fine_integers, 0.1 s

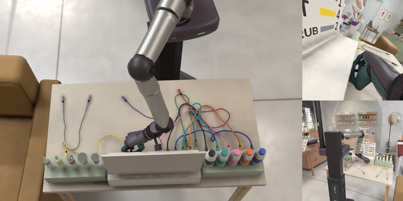R 492 -305 830, 27 -28 -92, -22 -95 22, 0, tips 18 36 106, 19 56 107, 6 45 63, -10 43 56, -22 42 51. Base. Camera 1097 -320 2581, -43 8 -90, 22 98 -1
49244,-30476,82984,28373,-2691,4332,0,1790,3574,10557,1890,5556,10744,649,4509,6279,-998,4284,5561,-2212,4165,5088,0,0,0

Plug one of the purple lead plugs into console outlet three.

49122,-30515,83025,28367,-2698,4322,0,2016,4362,10171,1993,4751,10345,649,4509,6179,-1028,4355,5546,-2212,4265,4988,-11,-1,-1
